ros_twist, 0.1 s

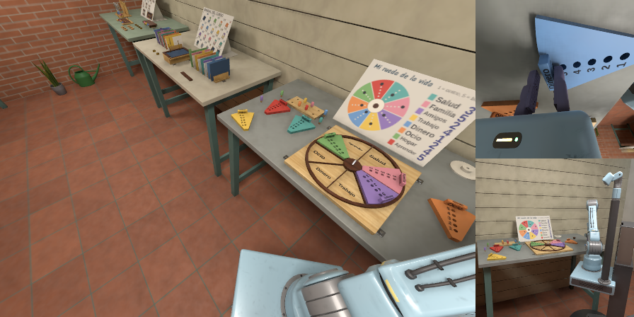R 172 -476 880, 0 0 -100, -78 63 0, 23. Base. Camera 17 197 1449, 64 11 -76, 16 -99 0

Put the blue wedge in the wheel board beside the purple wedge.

twist: {linear: {x: 0.000, y: 0.000, z: 0.003}, angular: {x: 0.00, y: 0.00, z: 0.00}}
gripper: {position: 0.000}
cmd_vel: {linear: {x: 0.000, y: 0.000}, angular: {z: 0.00}}
